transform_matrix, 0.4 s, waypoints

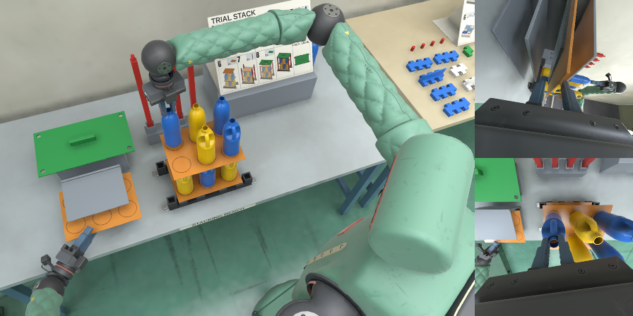R 774 24 1116, 0 0 -100, -20 -98 0, 18. L 764 409 814, 35 -94 0, 0 0 100, 30. Base. Camera 149 414 1997, 34 -40 -85, -71 -70 4
right matrix: 0.979 -0.204 -0.005 0.774 -0.204 -0.979 0.001 0.024 -0.005 0.000 -1.000 1.116; gripper: 0.018
left matrix: 0.937 0.002 0.349 0.764 0.349 -0.001 -0.937 0.409 -0.001 1.000 -0.002 0.814; gripper: 0.030
base: 0.000 0.000 0.000

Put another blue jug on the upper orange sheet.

right matrix: 0.979 -0.204 -0.005 0.774 -0.204 -0.979 0.001 0.023 -0.005 0.000 -1.000 1.109; gripper: 0.000
left matrix: 0.937 0.002 0.349 0.764 0.349 -0.001 -0.937 0.409 -0.002 1.000 -0.001 0.814
